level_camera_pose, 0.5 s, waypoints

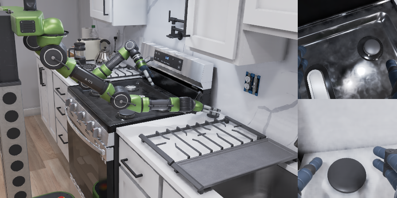R 387 686 1771, 91 30 27, 32 -13 -94, 84, tips 0 -51 146, 12 50 146, -12 50 147. L 33 582 1987, 54 84 9, 8 5 -100, 126, tips 0 75 145, 12 -74 147, -12 -74 147. Base. Camera 725, 1 34 94, 100 -3 0
R597672693591530527532487406084t500500500i500500500m500500500 L508645747554584509508505400126t500500500i500500500m500500500 B500500500

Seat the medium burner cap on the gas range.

R598678693591530527532487406084i500501500
